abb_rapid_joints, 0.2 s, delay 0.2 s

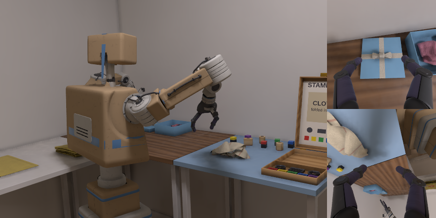R joints 133 41 -114 113 -53 27 6, 406 -166 157, 11 41 -91, -96 26 0, 70, tips 0 -43 146, 0 43 147. L joints 119 58 -123 52 -49 15 -171, 580 620 128, 62 8 -78, 13 -99 0, 96, tips 0 57 146, 0 -56 147. Torso joints 368. Base. Camera -652 -1417 521, 55 82 -16, 82 -56 -5
T_ROB_R: MoveAbsJ [132.6,40.8,-113.8,112.9,-53.2,27.2,6.4], vmax, fine, tool0;
T_ROB_R: g_MoveTo 69.9;
T_ROB_R: Set_thumb [0.0,-43.4,145.7];
T_ROB_R: Set_index [0.0,43.1,147.1];
T_ROB_L: MoveAbsJ [119.1,58.2,-122.9,51.9,-49.3,14.8,-171.3], vmax, fine, tool0;
T_ROB_L: g_MoveTo 95.7;
T_ROB_L: Set_thumb [0.0,56.5,146.2];
T_ROB_L: Set_index [0.0,-55.8,146.8];
Set_torso [368.4];
Set_base [0.0,0.0,0.0];

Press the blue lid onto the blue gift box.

T_ROB_R: Set_index [0.0,42.3,147.5];
T_ROB_L: MoveAbsJ [117.6,57.4,-122.8,50.7,-48.1,15.2,-171.0], vmax, fine, tool0;
T_ROB_L: g_MoveTo 95.8;
T_ROB_L: Set_thumb [0.0,56.3,146.5];
T_ROB_L: Set_index [0.0,-56.1,147.1];
